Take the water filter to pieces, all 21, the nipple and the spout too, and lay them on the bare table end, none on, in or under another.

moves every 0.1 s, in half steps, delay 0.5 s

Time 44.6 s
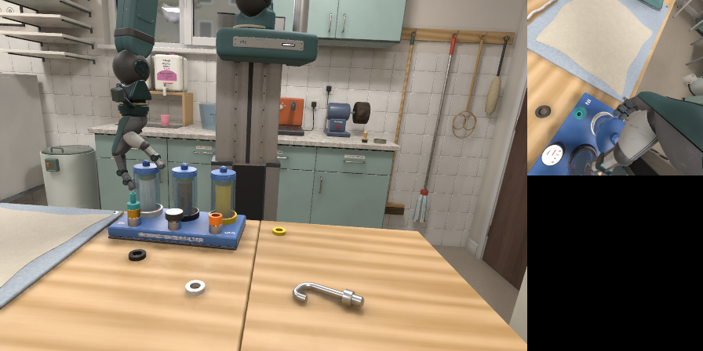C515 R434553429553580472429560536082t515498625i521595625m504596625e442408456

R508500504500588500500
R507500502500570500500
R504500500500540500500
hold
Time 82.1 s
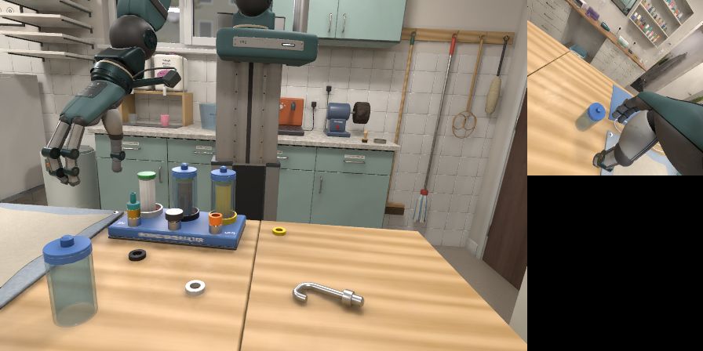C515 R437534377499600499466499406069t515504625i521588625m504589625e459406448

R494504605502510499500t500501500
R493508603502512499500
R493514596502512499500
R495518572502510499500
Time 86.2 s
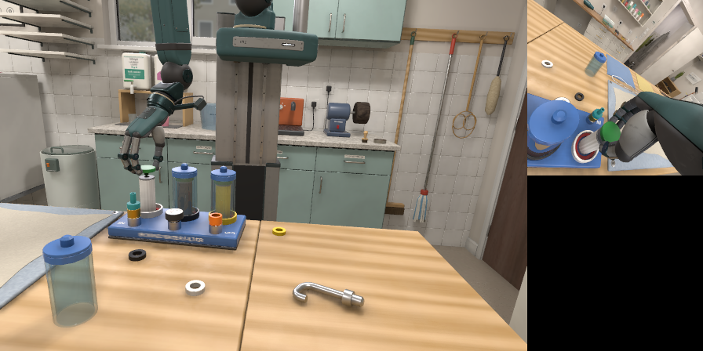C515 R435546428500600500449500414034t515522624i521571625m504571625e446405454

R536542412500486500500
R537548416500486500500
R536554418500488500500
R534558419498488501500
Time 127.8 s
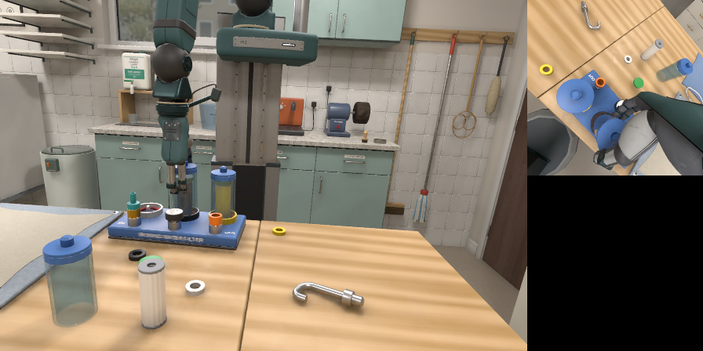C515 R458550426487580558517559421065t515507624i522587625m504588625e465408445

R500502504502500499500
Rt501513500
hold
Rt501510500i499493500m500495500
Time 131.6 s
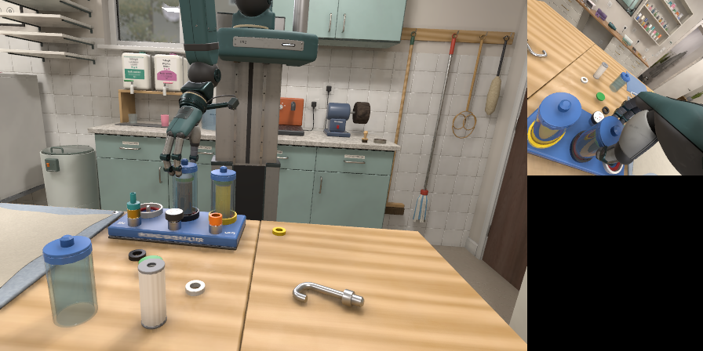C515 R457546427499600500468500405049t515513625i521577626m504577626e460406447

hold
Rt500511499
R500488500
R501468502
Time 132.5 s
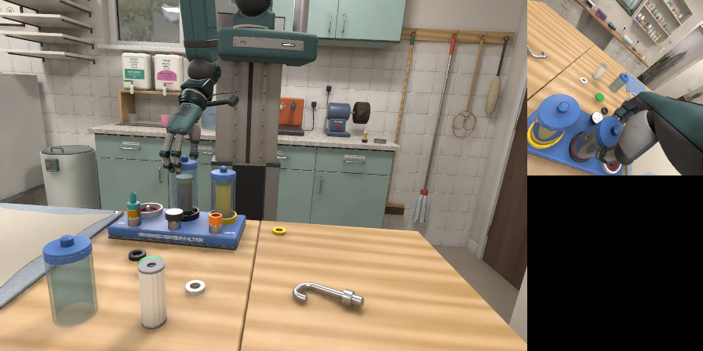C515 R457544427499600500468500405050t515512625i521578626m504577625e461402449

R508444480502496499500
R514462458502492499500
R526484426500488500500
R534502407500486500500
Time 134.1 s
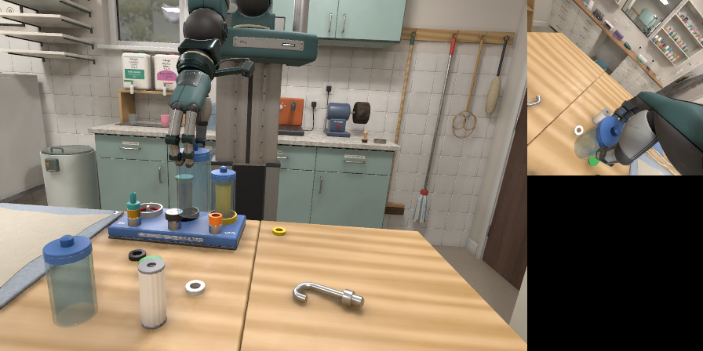C515 R475532377500600501490501401050t515512625i521578626m504577625e479402444

R518566451498496501500
R511558472
R505542490
R499524498
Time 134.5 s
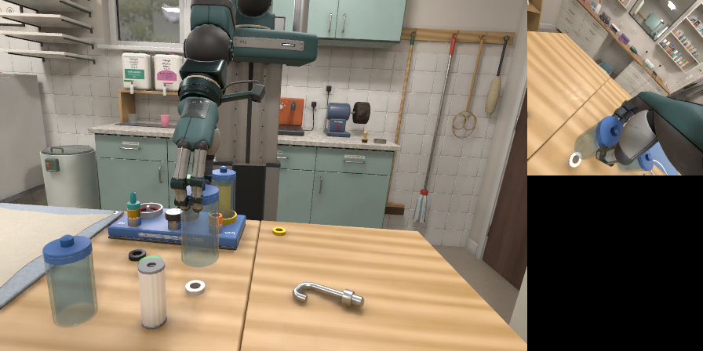C515 R482543357500600501495501400050t515512625i521578626m504577625e483424439

hold
hold
Rt501512499i499492499m501497499
hold
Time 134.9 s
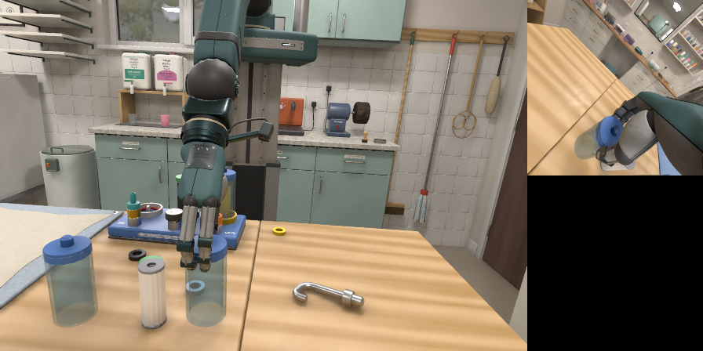C515 R485556348499600501498501400050t515512625i521578626m504577625e484442439

R500504500t501506500i500496500m500498500
Rt499500500i501500500m499500500
Rt499498500i500502500m499502500
Rt499496500i500504500m500505500
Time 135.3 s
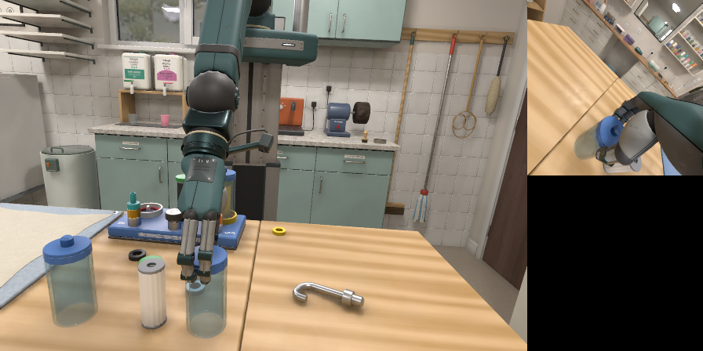C515 R485558348499600501497500400049t515512625i521577625m504576625e484443439

R500500500t500491500i500511500m500512500
R500496500t500493500
R501484502t500497500i500506500
R500468500t500501500
R500456500m501500500
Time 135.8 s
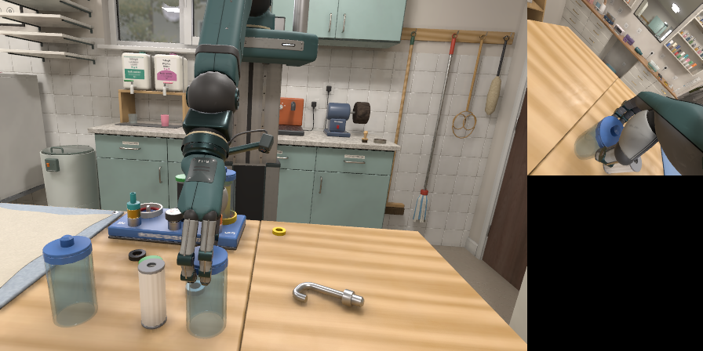C515 R485558348500600500497500400053t515510625i521579626m503578625e484443439

R500448500
R495444510500502500500
R488444532
R481450554500504500500
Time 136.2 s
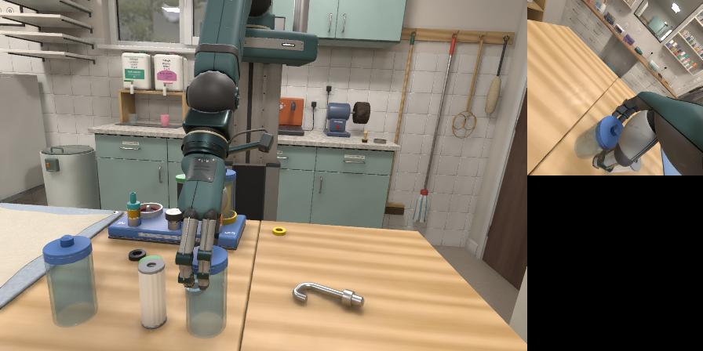C515 R485556348500600500497500400070t515504625i521589626m503589625e484439438

R474460574502506499500
R469472588502506499500
R468480593502506499500
R468484593502508499500
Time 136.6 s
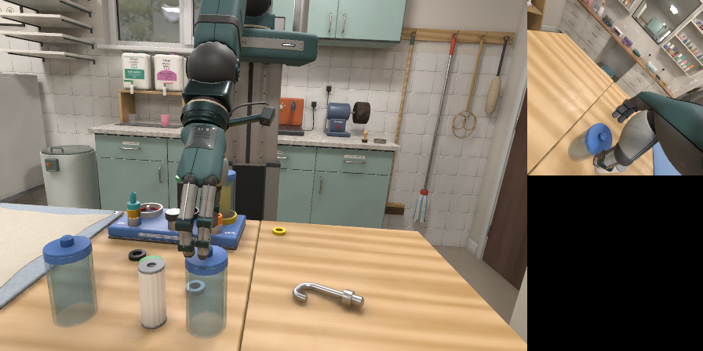C515 R484544350500600500497500400069t515505625i521589626m504589625e484425439

R466488593502508499500
R464492594502508499500
R464496594502510499500
R464498594500510500500
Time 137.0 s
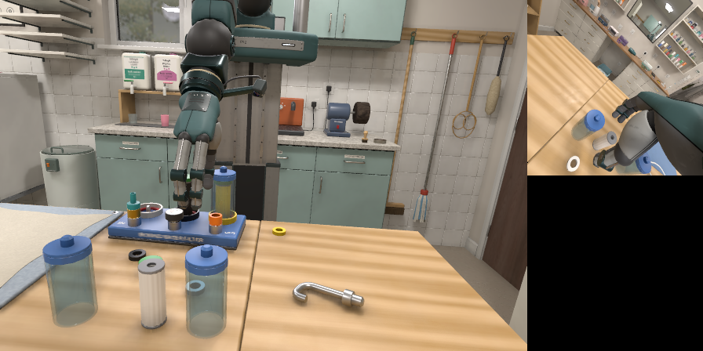C515 R479536366500600499493499400069t515505625i521589626m504589625e480407442

R464498594500510500500
R466502593502512499500
R466504593502512499500
R466508592502512499500
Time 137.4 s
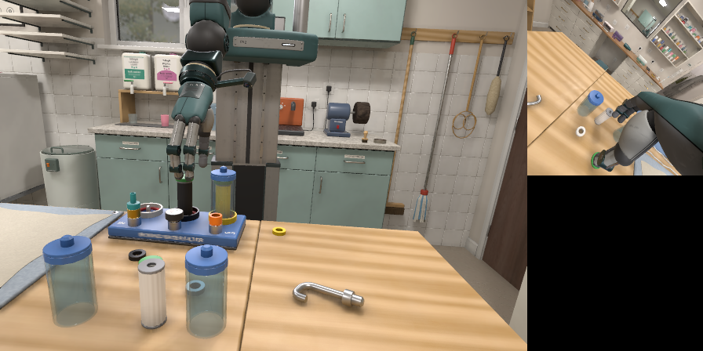C515 R472534387500600499486500401069t515505625i521589626m504589625e476398447

R466512587500514500500
R472516574500512500500
R480520550502508499500
R489518528502504499500
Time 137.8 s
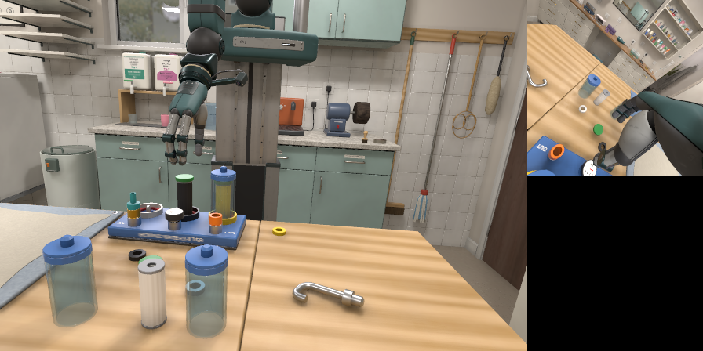C515 R465534408500600499477499403069t515505625i521589626m504589625e470394450

R493508511500502500500
R497502503
hold
hold
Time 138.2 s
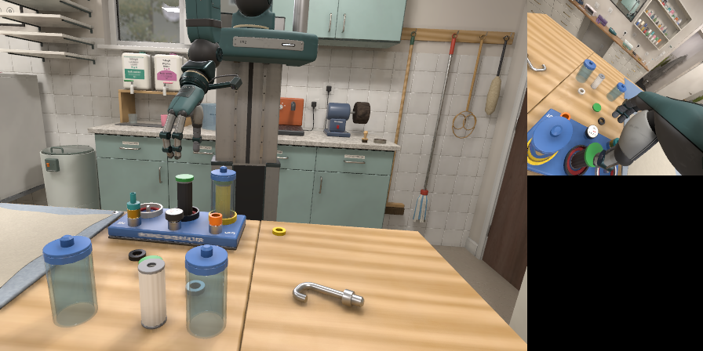C515 R459536425500600499468499405069t515505625i521589626m504589625e463396450

hold
R497516497t500503500i500497500m500495500
R497534497503498501500
R497548499t500503500i500496500m500495500
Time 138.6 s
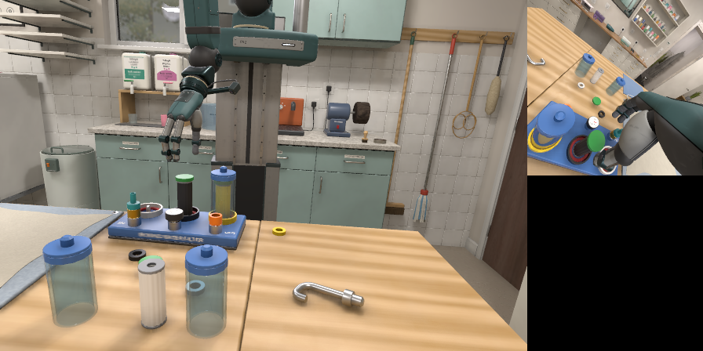C515 R458538427500600499467499406069t515505625i521589626m504589625e462398450

R497550499t500503500i500497500m500497500
R498542501t500503500i500496500
R501530502t500503500
R501516502t500501500i500499500m500499500
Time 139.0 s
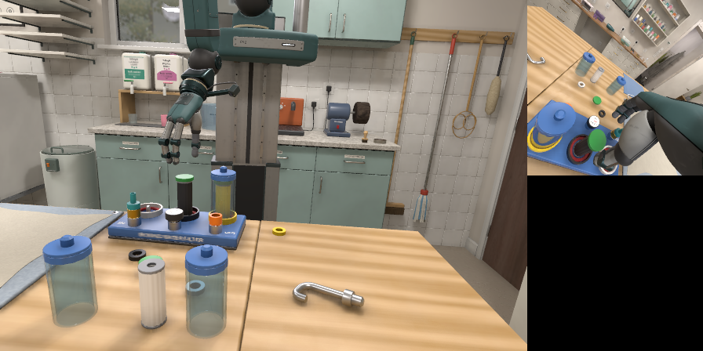C515 R458542427500600500467500405064t515507625i521587626m504585625e461401449

R500504500t500506500i500497500m500497500
Rt500502500i500498500m500499500
Rt500508499i500494499m500498499
Rt500505500i500494500m500494500
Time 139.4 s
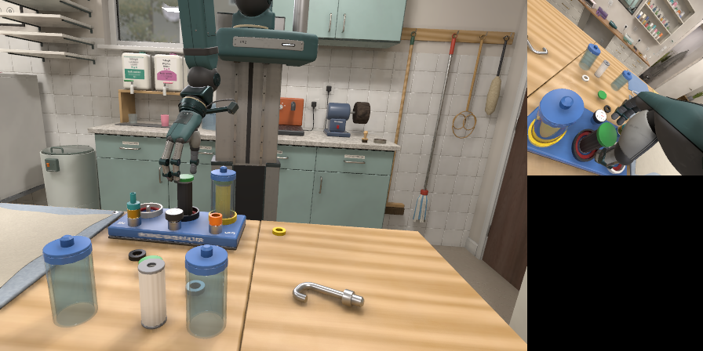C515 R457551427500600501468501405058t515510625i521583626m504582625e460411446

Rt500511500i500488500m500488500
Rt500510500i500490500m500489500
Rt500503499i500498499m499500500
Rt501506499i500497499m500503500
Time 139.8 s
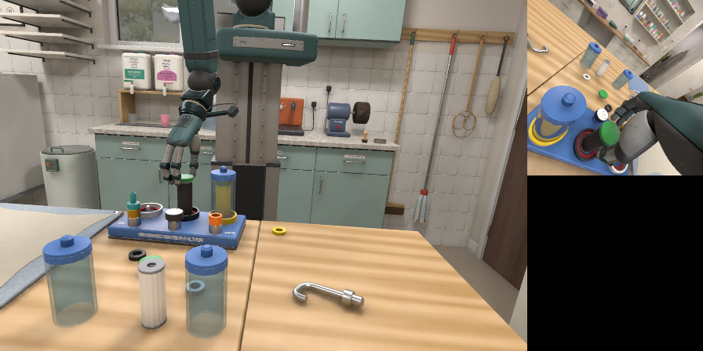C515 R457552427500600501468500405050t515514625i521579625m504580625e460411446

Rt501510497i499495498m500501499
Rt501509498i499494499
Rt501509498i499491498m500497499
hold
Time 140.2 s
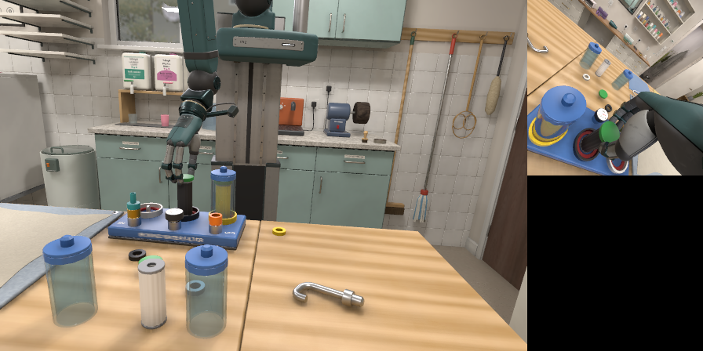C515 R457552427500600500468500405036t515521625i521572626m504571625e460411446

hold
R500484500i500491499
R499470498
R502464493
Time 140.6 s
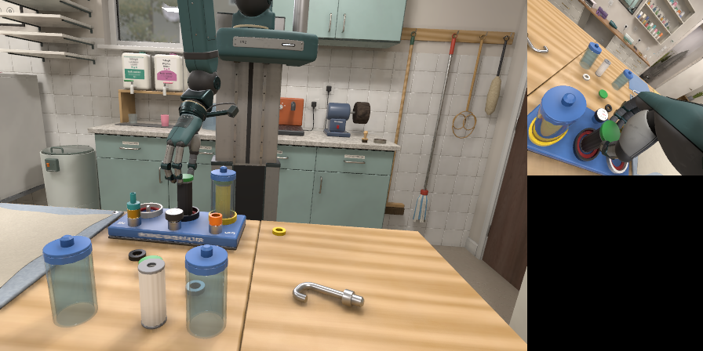C515 R457552427500600501468500405035t515523624i521573625m504572624e460411446

R506464483500498500500
R514480458500494500500
R523502434500490500500
R525522418500488500500
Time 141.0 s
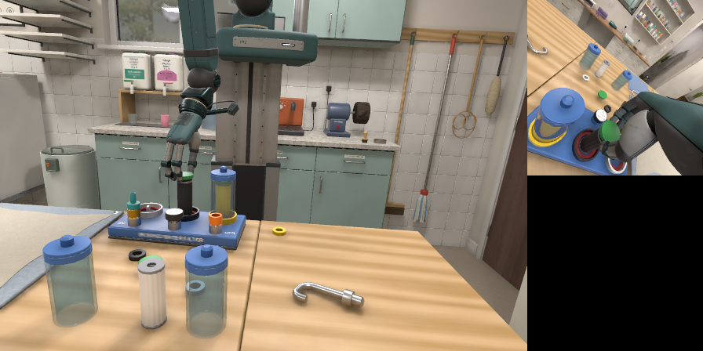C515 R457548427500600500468500405034t515522624i521572625m504572624e460408446

R526534416500488500500
R527542417500488500500
R526548420500490500500
R525554425500492500500
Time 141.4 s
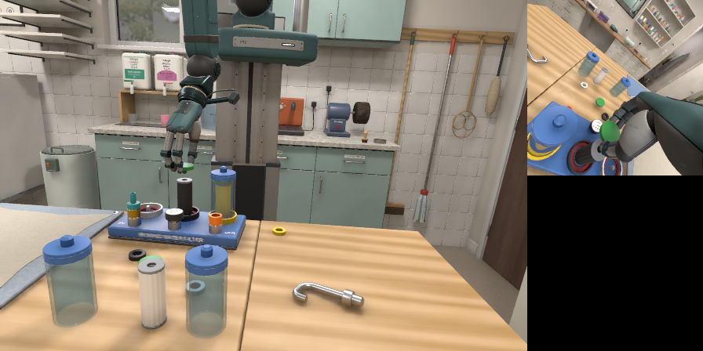C515 R460544418500600500472500404034t515522624i521572626m504571624e465404447

R525560429498492501500
R521568437498494501500
R517572449498496501500
R510568471
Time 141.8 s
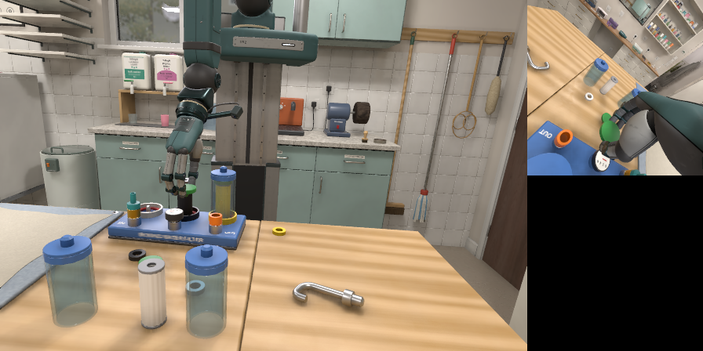C515 R465553400500600501480501402034t515522624i521572626m504571624e470414442

R504558492
R501542502500500500500
R501526502
R500514500
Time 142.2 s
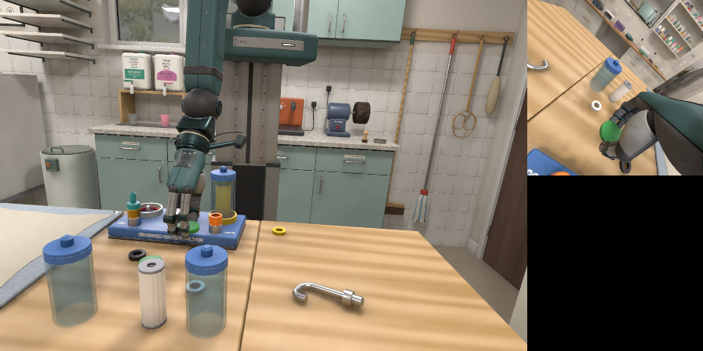C515 R470568386500600501485501401034t515522624i521572626m504571624e474431439

hold
R499500503498500501500
hold
R500502500
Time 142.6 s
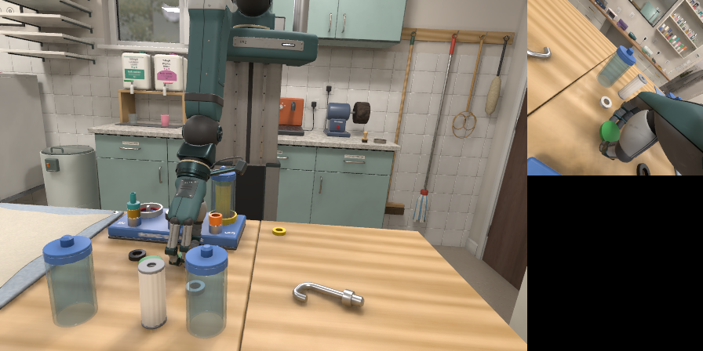C515 R470578385500600501486501401034t515522624i521572626m504571624e475441439

hold
Rt501507499i500494499m500499500
Rt500502500i500498500
Rt500499500i500501500m500501500
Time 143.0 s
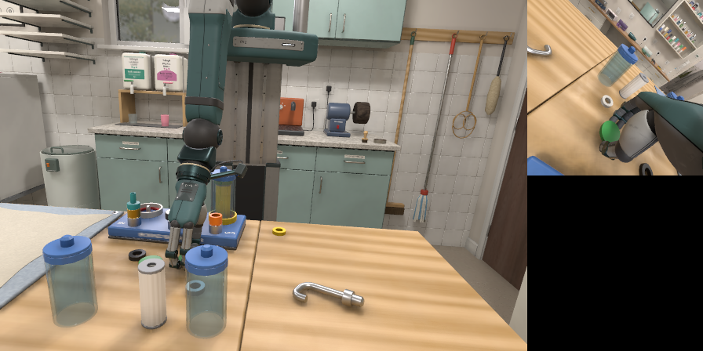C515 R470578385500600500486500401034t515522624i521572626m504571624e475441439

Rt500497500i500503500m500503500
Rt500495500i500505500m500506500
R500498500t500491500i500510499m500508500
R500490500t500493500i500507499
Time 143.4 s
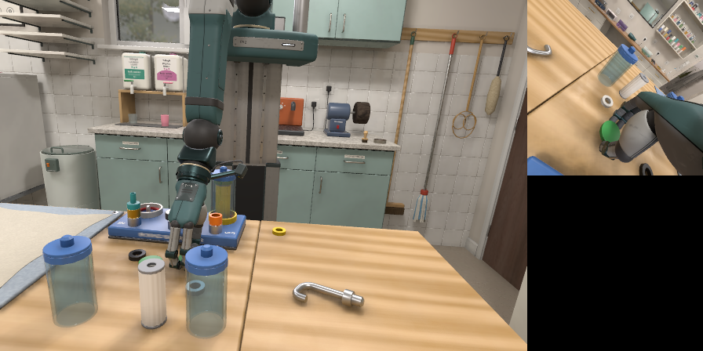C515 R470578385500600500486500401035t515522624i521572626m504571624e475441439

R500476500i500503500m500504501
R499460503
R495440515500502500500
R490428529500504500500
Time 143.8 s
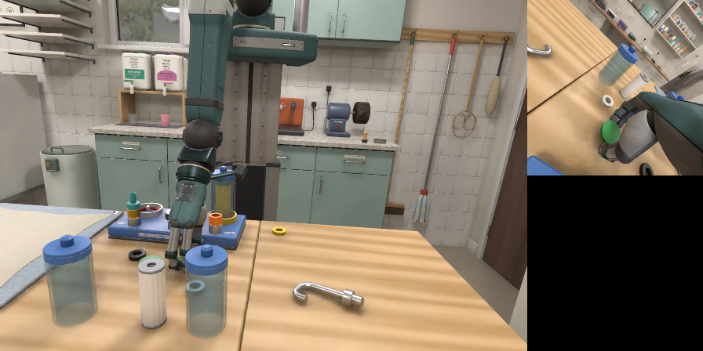C515 R470578385500600500486500401047t515516624i521579626m504577625e475441439

R484424549502506499500
R481426565502506499500
R478430574500508500500
R475434577500510500500
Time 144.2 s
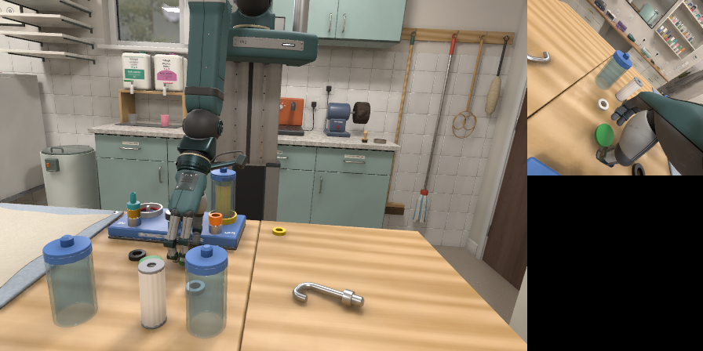C515 R470570386500600500485500401054t515512624i521582625m504581625e474432439

R474438580502510499500
R474442584502510499500
R475448584500512500500
R476458579500512500500
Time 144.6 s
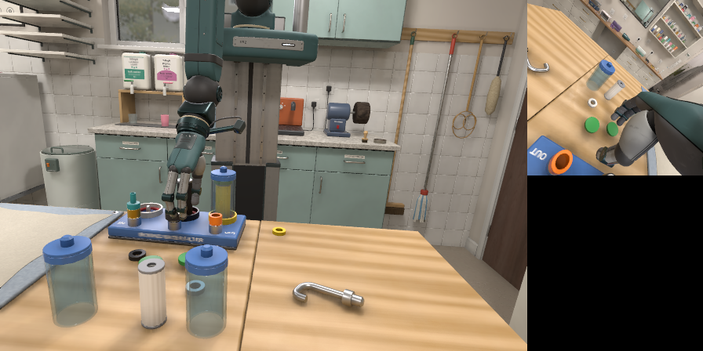C515 R466553399500600500480500402054t515512624i521582626m504581625e471414442

R480476561502510499500
R485494540502506499500
R491502521
hold
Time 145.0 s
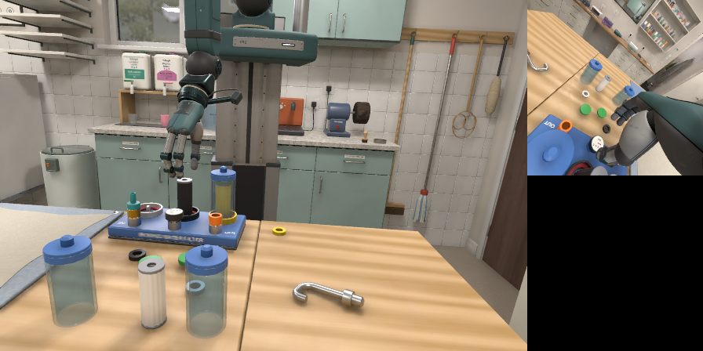C515 R461540417500600499472499404054t515512624i521582626m504581625e466400448

R498500501500500500500
R498500501
hold
hold
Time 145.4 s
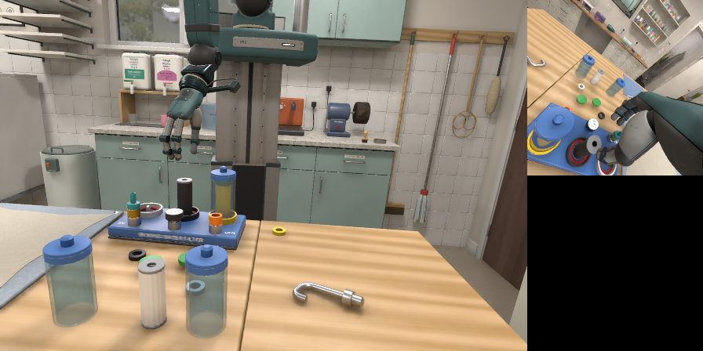C515 R458537427500600500467500406054t515512624i521582626m504581625e462397450

hold
R500514500t500504500i500498500m500499500
R498532501t501509500i500495500m500497500
R498544501t500504500i500498500m500499500
R500552500t500499500m500499500
R500554500
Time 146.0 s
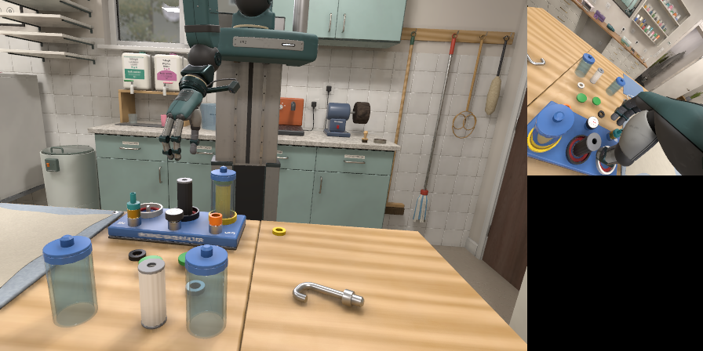C515 R458538427500600500467500406054t515512624i521582626m504581625e462397450

R500550500500500500500
R499538503
R498526501
R500512500
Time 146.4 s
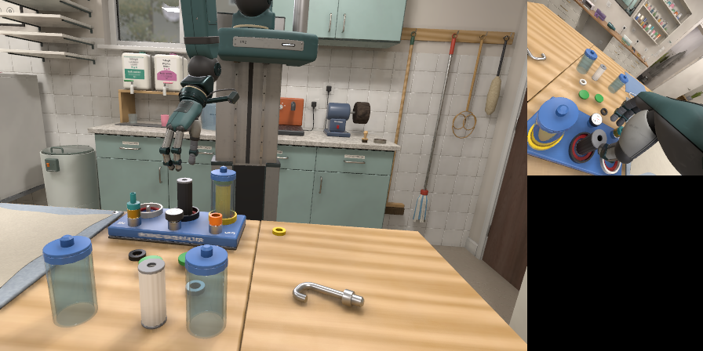C515 R458547427500600500467500406047t515517624i521579626m504580625e461406447

hold
R500500500
hold
Rt500506500i500494500m500494500
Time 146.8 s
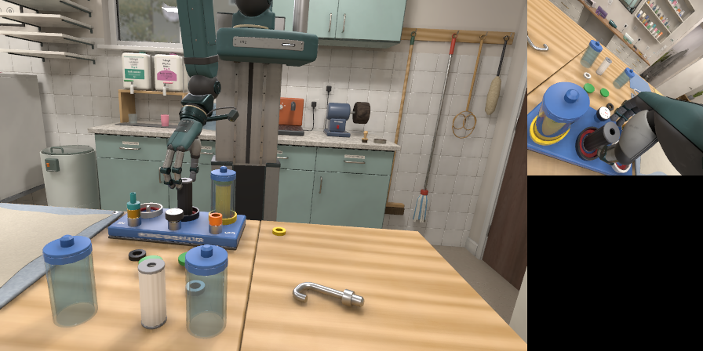C515 R457555427500600500467500406049t515515624i521579626m504579625e460415445

Rt500512500i500488500m500488500
Ri500488500m500488500
Rt500510500i500494500
Rt500497500i500499499m500494499
Rt500502499i499495499m500499499
Rt501508498i499492498m500498499
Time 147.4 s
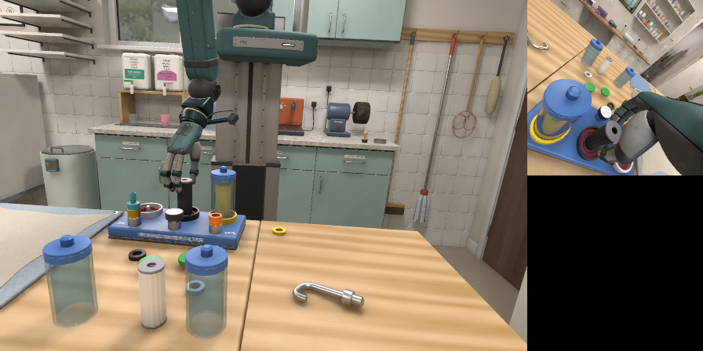C515 R458556427500600500467500406043t515518624i521576626m504576626e460416445

Rt501511498
Ri500495499
Ri500493499m500498499
Rt501510498
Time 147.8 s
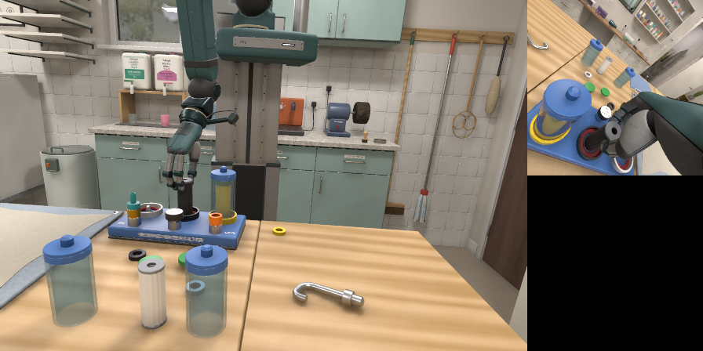C515 R458556427500600500467500406030t515523625i522569625m504566626e460416445

Rm500497499
hold
R500496500t501510498i499492498
R500482500t501511498
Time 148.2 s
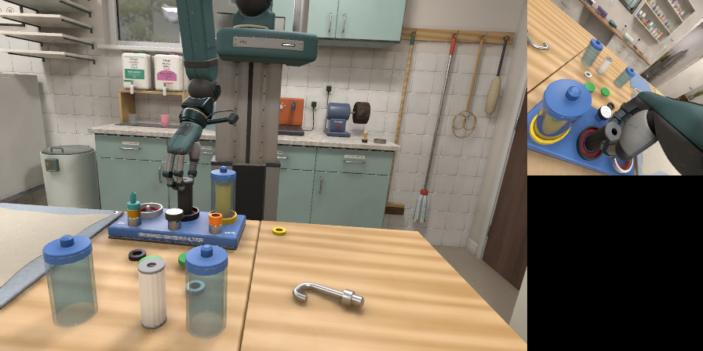C515 R458556427500600500467500406028t515524624i521568625m504567625e460416445

R500464500
R500450500
R500442496
R500446472502498499500t501512497
R501456444502494499500
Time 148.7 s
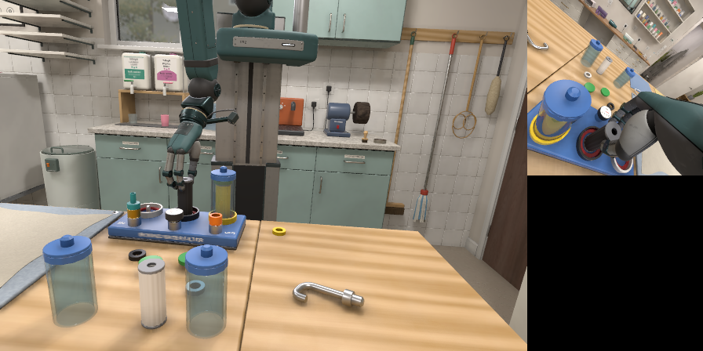C515 R458554427500600500467500406028t515524624i521568626m504567625e460414445

R500472419500492500500t501513497i500491497
R500488402500492500500i500490497
R500502396500494500500
R501512393500494500500
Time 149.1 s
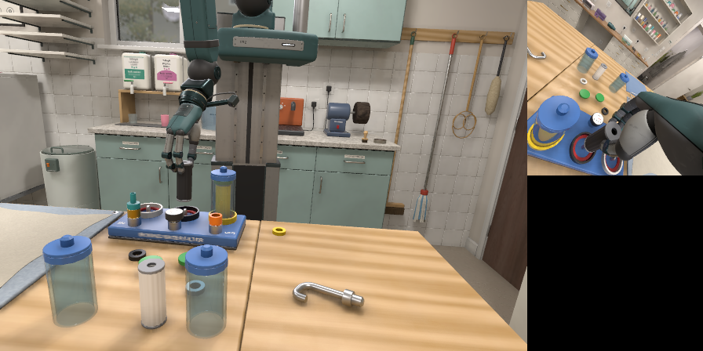C515 R458543425500600500468500405028t515524624i521568626m504567625e462402448

R502518395498494501500
R502522397498494501500
R501528399
R500536402498496501500
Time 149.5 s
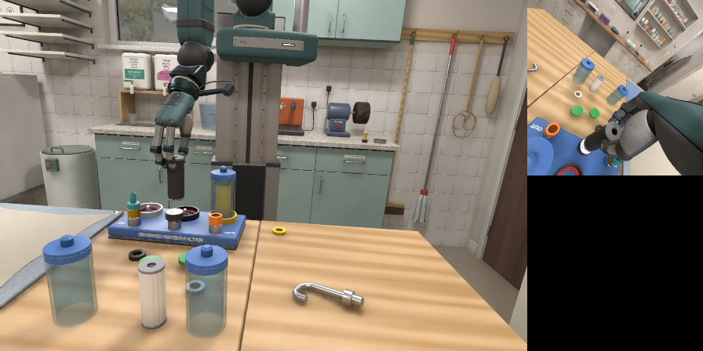C515 R457540404500600501473501404027t515525624i522567625m504567625e466400448

R501544406498496501500
R500552415498496501500
R501558438
R501558461
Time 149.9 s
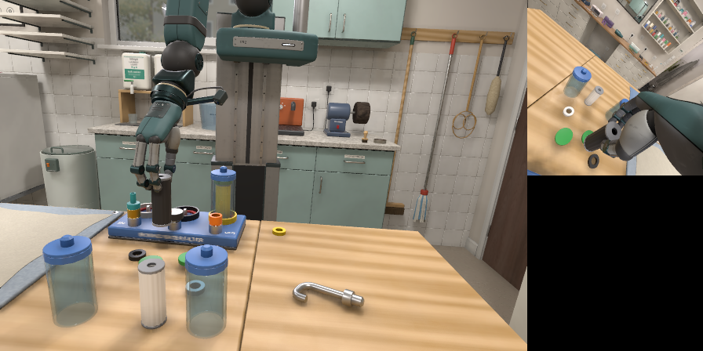C515 R457545382500600501477501403027t515525624i522567625m504567625e468411443

R500548483
R499532496
R499516503
hold
